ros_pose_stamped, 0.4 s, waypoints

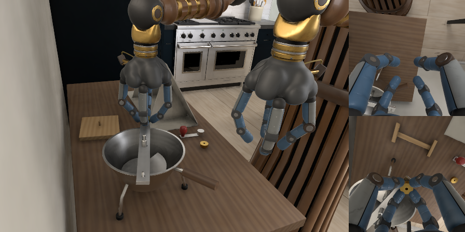R 608 -57 162, 0 0 -100, -88 47 1, 21, tips 0 -21 176, 20 0 176, 0 19 176, -20 0 176. L 438 222 217, 0 0 -100, -71 71 0, 49, tips 0 35 179, 34 0 179, 0 -34 179, -34 0 179. Camera 841 539 508, -42 -78 -47, -89 45 6
right_pose: {position: {x: 0.6083, y: -0.0569, z: 0.1623}, orientation: {x: 0.517, y: -0.856, z: -0.003, w: 0.001}}
right_gripper: {position: 0.0209}
right_thumb: {thumb_x: 0.0000, thumb_y: -0.0211, thumb_z: 0.1760}
right_index: {index_x: 0.0203, index_y: -0.0001, index_z: 0.1757}
right_middle: {middle_x: 0.0000, middle_y: 0.0194, middle_z: 0.1756}
right_ring: {ring_x: -0.0200, ring_y: 0.0001, ring_z: 0.1758}
left_pose: {position: {x: 0.4379, y: 0.2217, z: 0.2173}, orientation: {x: 0.383, y: -0.924, z: 0.000, w: 0.002}}
left_gripper: {position: 0.0494}
left_thumb: {thumb_x: 0.0000, thumb_y: 0.0347, thumb_z: 0.1786}
left_index: {index_x: 0.0343, index_y: 0.0002, index_z: 0.1786}
left_middle: {middle_x: 0.0002, middle_y: -0.0343, middle_z: 0.1787}
left_ring: {ring_x: -0.0345, ring_y: 0.0000, ring_z: 0.1786}

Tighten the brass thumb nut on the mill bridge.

right_pose: {position: {x: 0.6085, y: -0.0571, z: 0.1634}, orientation: {x: 0.145, y: -0.989, z: -0.003, w: 0.000}}
right_gripper: {position: 0.0061}
right_thumb: {thumb_x: 0.0000, thumb_y: -0.0063, thumb_z: 0.1669}
right_index: {index_x: -0.0023, index_y: -0.0002, index_z: 0.1615}
right_middle: {middle_x: -0.0005, middle_y: -0.0025, middle_z: 0.1616}
right_ring: {ring_x: 0.0031, ring_y: -0.0006, ring_z: 0.1608}
left_pose: {position: {x: 0.4377, y: 0.2216, z: 0.2173}, orientation: {x: 0.383, y: -0.924, z: 0.000, w: 0.001}}
left_thumb: {thumb_x: 0.0000, thumb_y: 0.0348, thumb_z: 0.1786}
left_index: {index_x: 0.0343, index_y: 0.0002, index_z: 0.1787}
left_middle: {middle_x: 0.0002, middle_y: -0.0344, middle_z: 0.1787}
left_ring: {ring_x: -0.0346, ring_y: -0.0001, ring_z: 0.1786}
